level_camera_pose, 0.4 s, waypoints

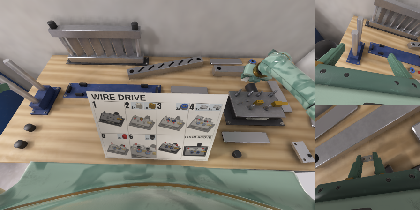R 482 522 471, 18 87 47, 94 0 -35, 27. L -534 312 238, -4 57 82, 100 0 5, 110. Base. Camera 573, 0 87 50, 100 0 0
R620630368518587547594500465027 L367578310496557582600500505110 B500500500

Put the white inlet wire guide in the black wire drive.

R613613354512587548597500475000
